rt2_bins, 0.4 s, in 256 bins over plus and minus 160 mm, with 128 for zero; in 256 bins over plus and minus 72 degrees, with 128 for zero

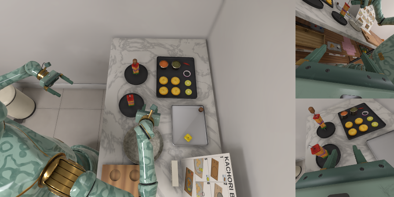R 495 -363 144, 75 20 -63, 26 -97 0, 49. L 415 149 68, -3 -94 -33, -92 -11 39, 110. Base. Camera 182 -487 1039, 36 16 -92, 43 -90 1

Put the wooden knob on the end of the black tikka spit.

0 156 83 124 127 128 99 176 128 128 128 128 128 128 0 128 128 128
